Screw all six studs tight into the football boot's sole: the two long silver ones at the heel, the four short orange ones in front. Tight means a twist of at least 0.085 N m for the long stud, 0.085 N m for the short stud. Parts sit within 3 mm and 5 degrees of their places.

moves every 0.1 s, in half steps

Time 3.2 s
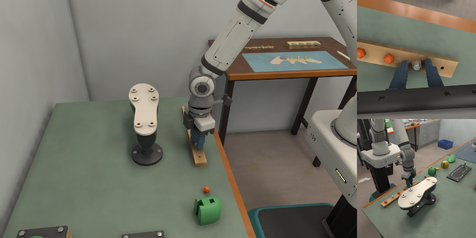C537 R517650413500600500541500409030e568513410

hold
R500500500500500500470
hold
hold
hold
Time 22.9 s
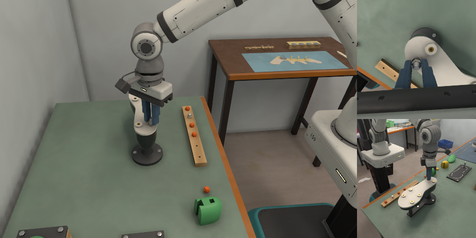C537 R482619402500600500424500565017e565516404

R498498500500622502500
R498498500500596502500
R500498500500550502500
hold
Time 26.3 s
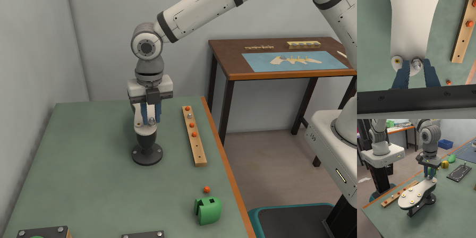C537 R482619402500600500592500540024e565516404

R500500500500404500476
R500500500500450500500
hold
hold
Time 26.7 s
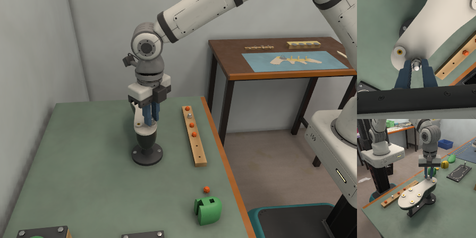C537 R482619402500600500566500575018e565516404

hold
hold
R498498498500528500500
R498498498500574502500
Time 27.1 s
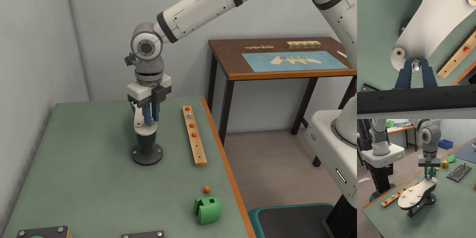C537 R482619402501600500575500566017e564516404

R498498498500608502500
R498498498500620502500
R498498498500624502500
R498498498500624502500
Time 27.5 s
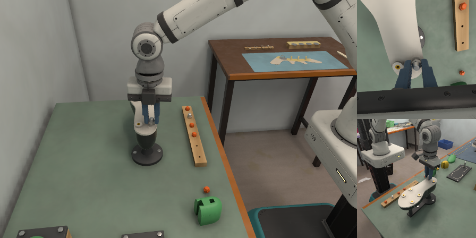C537 R482619402500600501599500487017e565516404

R498498498500624502500
R498498498498624502500
R498498498498624502500
R498498498500622502500
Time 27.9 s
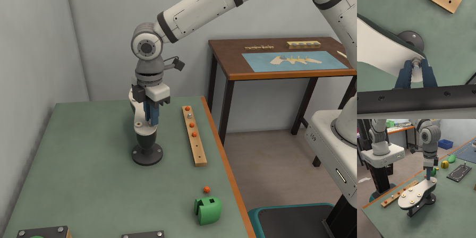C537 R482619402500600500554500416017e565516404

R498498498500622502500
R498498498500624502500
R498498500500624502500
R498498500500624502500
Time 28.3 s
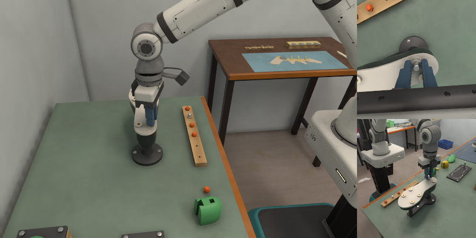C537 R482619402501600500470500404017e564516404

R498498500500624502500
R498498500500624502500
R498498500500624502500
R498498500500624502500
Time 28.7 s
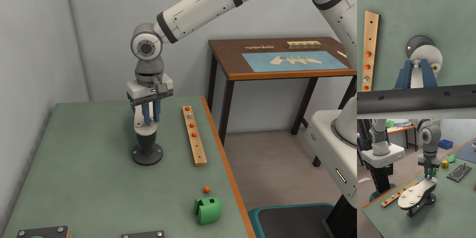C537 R482619402501600500408501462017e564516404

R498498500500624502500
R498498500500624502500
R498498500500624502500
R498498500500622502500
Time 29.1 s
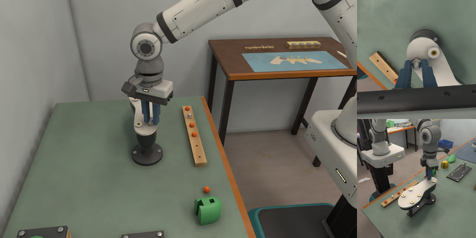C537 R482619402501600500411501546017e564516404

R498498500500622502500
R498498500500624502500
R498498500500598502500
R498498500500550502500
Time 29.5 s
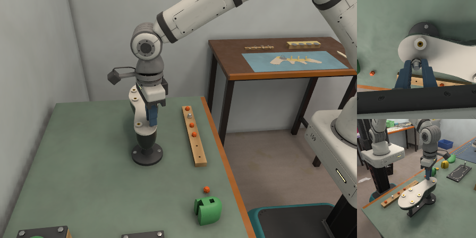C537 R482619402501600499466501594017e564516404

hold
hold
R498498500500502502515
R498498500500502502507
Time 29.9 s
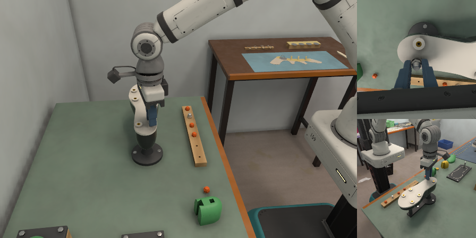C537 R482619402500600500469500595023e564516404

hold
hold
hold
hold
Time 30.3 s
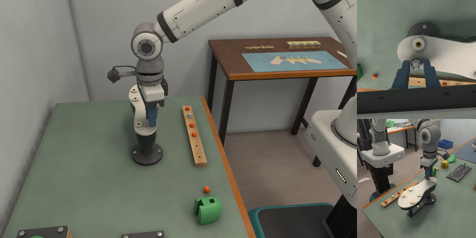C537 R482619402500600500469500595024e565516404

R502500500500492500500
R502500500500452500500
R500498500500410500500
R500498500500388500500
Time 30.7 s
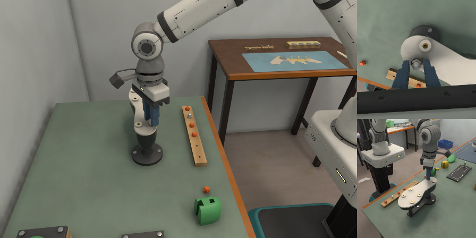C537 R482619402500600500432500574024e565516404

R500500500500384500500
R500500500502384498500
R500500500502384498500
R500500500500384500500
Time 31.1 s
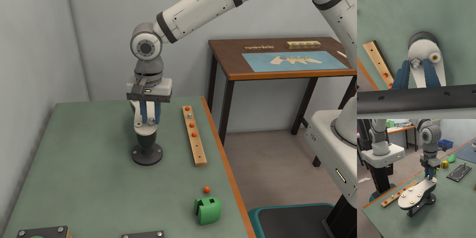C537 R482619402500600500400500499024e564516404

R502500500500384500500
R500498500500384500500
R500500500500382498500
R500500500500382498500
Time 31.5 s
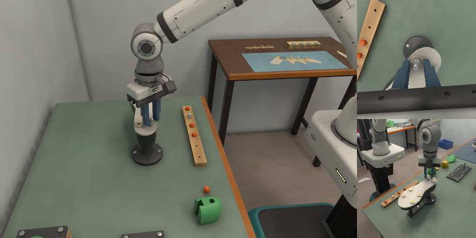C537 R482619402500600500434500425024e565516404

R500500500500384498500
R500498500500384500500
R500500500500384500500
R502500502500384500500
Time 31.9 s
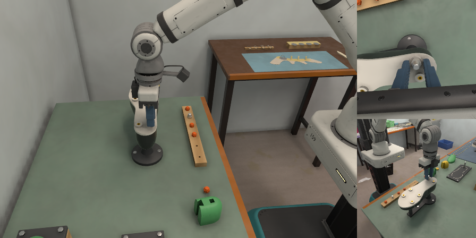C537 R482619402500600500511500401024e565516404

R502500500500382500500
R500500500500382500500
R500498500500384500500
R500500500502384500500
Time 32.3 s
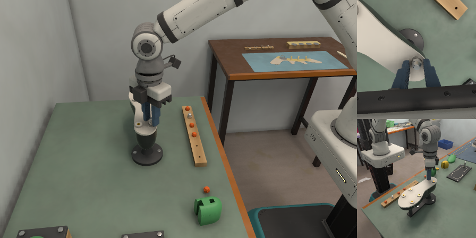C537 R482619402500600500581500442024e565516404

R500500500502392500476
R500500500500430500500
R500498500500472500500
hold
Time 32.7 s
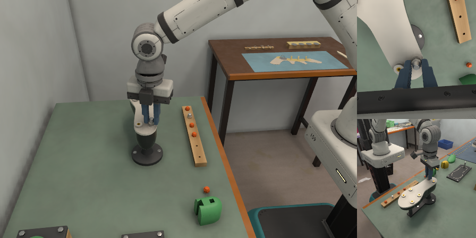C537 R482619402500600500598500480017e565516404

R498498502500500500500
hold
R498498502500508500500
R498498502500546500500
R498498502500588502500
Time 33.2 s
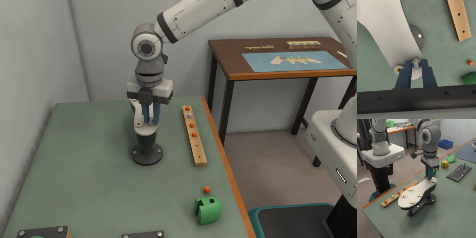C537 R482619402500600500595500469017e564516404

R498498502500612502500
R500498502500616500500
R500498500500616500500
R500498500500616500500
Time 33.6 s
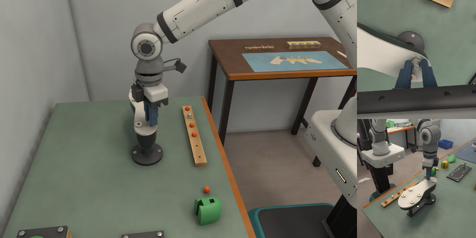C537 R482619402500600500543500410017e565516404

R500498500500616500500
R500498500500616500500
R500498500500616502500
R500498500500614502500
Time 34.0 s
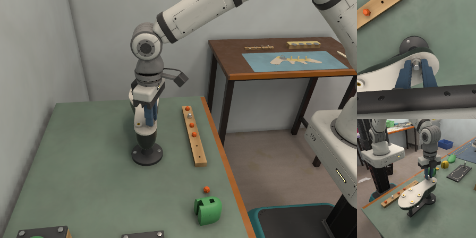C537 R482619402500600500462500407017e564516404

R500498498500614500500
R500498498500614500500
R500498498500616500500
R500498498500616502500
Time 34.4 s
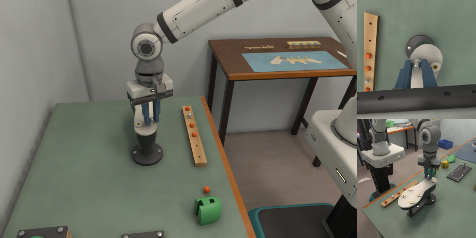C537 R482619402500600500406500465017e564516404

R500498498500616502500
R500498498500614502500
R498498498500614502500
R498498498498612502500
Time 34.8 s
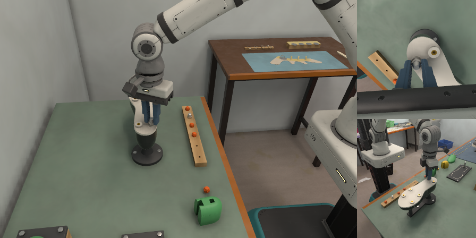C537 R482619402500600500411500545017e564516404

R498498498498596502500
R498498498500578502500
R498498500500558500500
R500498500500544500500
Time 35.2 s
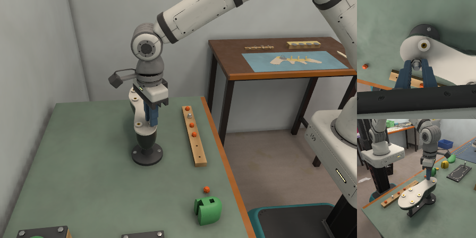C537 R482619402500600500450500586017e564516404

R500498500500534500500
R500498500500524502500
R500498500500512500500
hold
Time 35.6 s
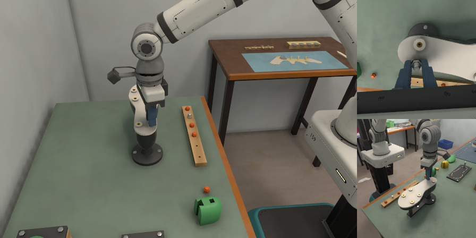C537 R482619402500600500466500594017e564516404

hold
R502498500500500500514
R502498500500500500507
hold
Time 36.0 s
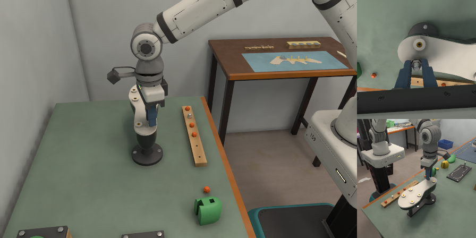C537 R482619402500600500466500594022e564516404

hold
R500500500500492500500
R500500500500454500500
R500500500500412500500
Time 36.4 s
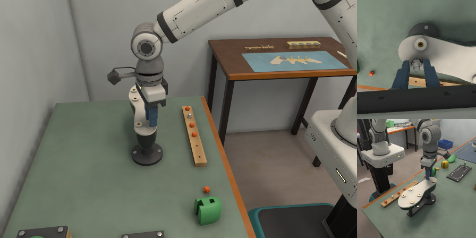C537 R482619402500600500455500589024e565516404

R500500502500388500500
R500500502500384500500
R500500500500384500500
R500500500500384498500
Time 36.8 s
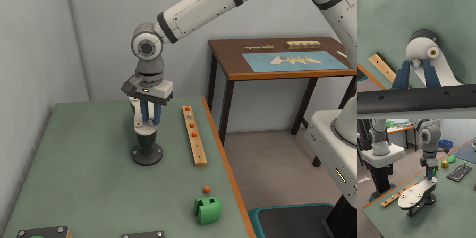C537 R482619402500600500404500528024e565516404

R500500500500382498500
R500500500500382500500
R502498500500384500500
R502498500500392500476
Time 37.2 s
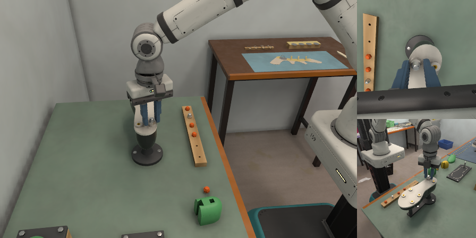C537 R482619402500600500415500447024e565516404

R500500500500430500500
R500500500500472500500
hold
hold
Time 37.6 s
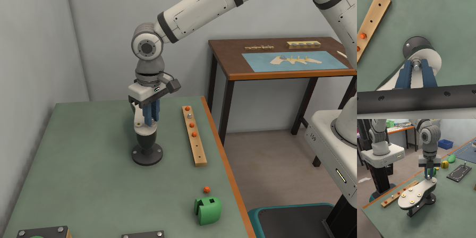C537 R482619402500600500436500424017e565516404

hold
R498500500500518500500
R498500500500536500500
R500500498500542500500
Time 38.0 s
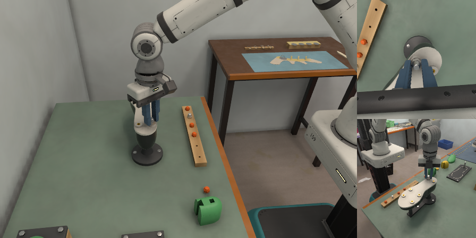C537 R482619402500600500424500434017e564516404

R500500498500536500500
R500500498500526500500
R500500498500518500500
hold
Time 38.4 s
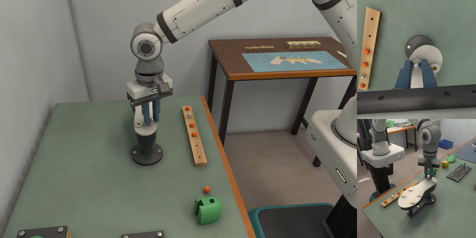C537 R482619402500600500415501448017e564516404

hold
hold
R500500498500520500500
R500500498500536500500
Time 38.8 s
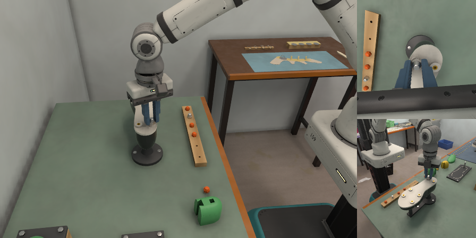C537 R482619402501600500410501455017e564516404

R500500498498540502500
R498500498498534502500
R498500498500526500500
R498500500500518500500
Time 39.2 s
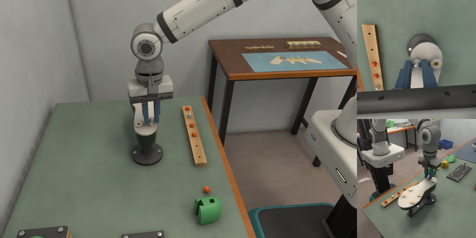C537 R482619402501600500403501475017e564516404

hold
hold
R500500498500502500515
R500500498500502500508
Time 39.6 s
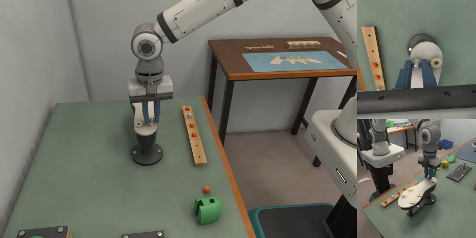C537 R482619402500600500402500478017e564516404

hold
hold
R500498500
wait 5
R500502502
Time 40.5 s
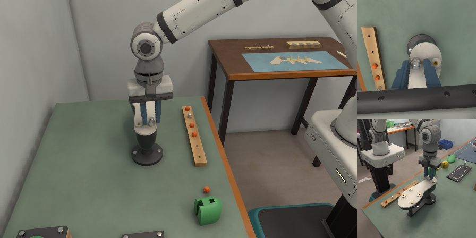C537 R482619402500600500402500478025e564516404

hold
hold
hold
R502470500
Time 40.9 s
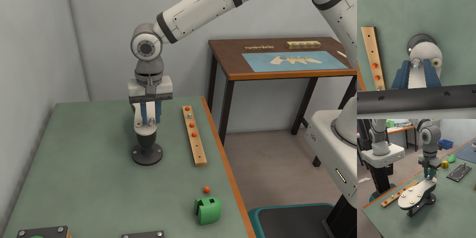C537 R482619402500600500402500478025e564516404

R502436500500500500505
R505398503
R508380511500498500500
R515376523500494500500
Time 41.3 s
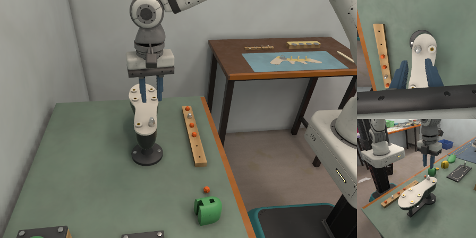C537 R483598403500600500403500477030e571510405

R524388536500484500500
R534428554500450500500
R543476571500414498500
R549530582502394498500
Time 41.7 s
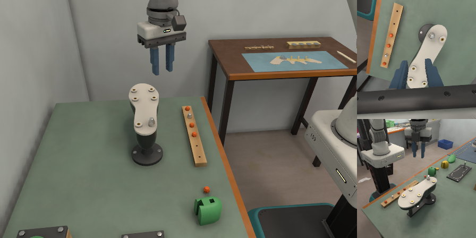C537 R491586416500600500421500439030e580503409

R550568584502392498500
R549592578500392500500
R544600573500390500500
R540604567500390500500
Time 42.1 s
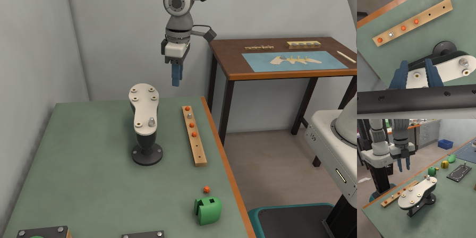C537 R500605431500600500487500401030e582502415

R540608563502392498500
R537612560502392498500
R534612556500390500500
R531608551500390500500
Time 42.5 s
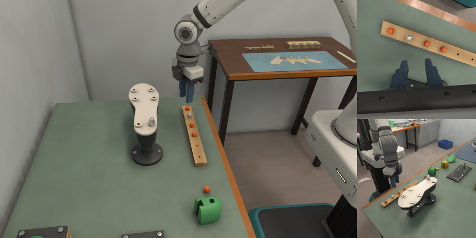C537 R508628444500600500561499421030e577507423

R528600547500396500500
R521578534500420500500
R515552521500448502500
R508524509502474502500
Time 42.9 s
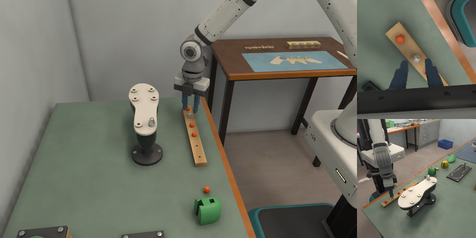C537 R512643450500600500592500460030e571514429

hold
hold
hold
R498512500
R496526499
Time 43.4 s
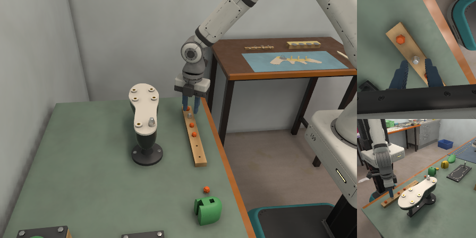C537 R512644450500600500592500462030e570515429

R496532499
R498526500
R500516500
R500510500
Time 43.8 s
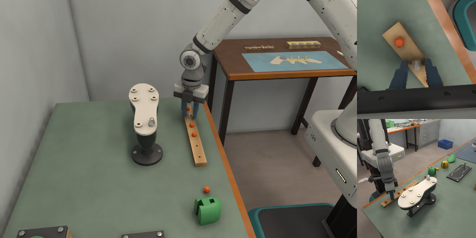C537 R512649450500600500592500461030e567518430

hold
hold
R502500500500500500470
hold
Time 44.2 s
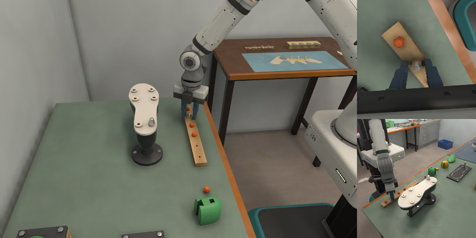C537 R512650450500600500592500461030e567518430

hold
hold
R500498500
hold
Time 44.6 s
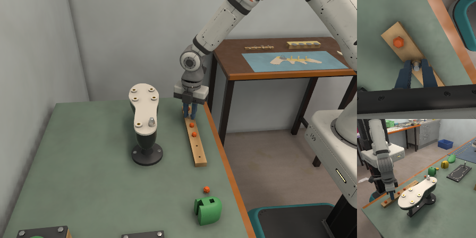C537 R512650450500600500592500461017e567518430

hold
hold
R498474498
R495446495500496500500
R486418480500482500500
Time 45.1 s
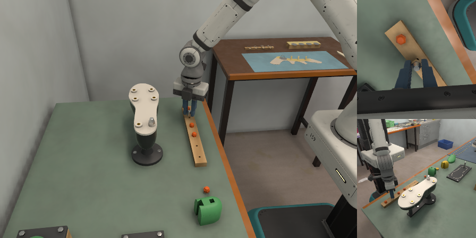C537 R511645449500600501593500462017e569515429

R474408464500464500500
R460406447500446498500
R452414436500432498500
R445424430500426498500
